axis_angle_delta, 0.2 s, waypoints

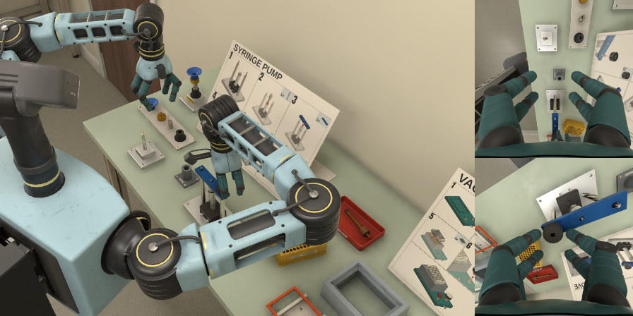R 418 -133 165, 6 -6 -100, 68 73 0, 34, tips 19 -25 131, 19 25 131, -19 25 131, -19 -25 131. L 497 149 251, 0 3 -100, 94 -35 -1, 49, tips 19 33 131, 19 -33 131, -19 -33 131, -19 33 131. Base. Camera -255 -612 1069, 59 40 -70, 56 -83 0

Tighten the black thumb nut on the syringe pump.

right position: 0.0 0.0 0.0; rotation: 0.05 0.03 1.00 1.8; gripper: 3.4; thumb: 0.0 0.0 0.0; index: 0.0 0.1 0.0; ring: 0.0 0.0 0.0
left position: 0.0 0.0 0.0; rotation: 0.96 0.25 0.11 0.1; gripper: 5.0; thumb: 0.0 0.1 0.0; index: 0.0 0.0 0.0; middle: 0.0 -0.1 0.0; ring: 0.0 0.1 0.0
base: 0.0 0.0 0.0
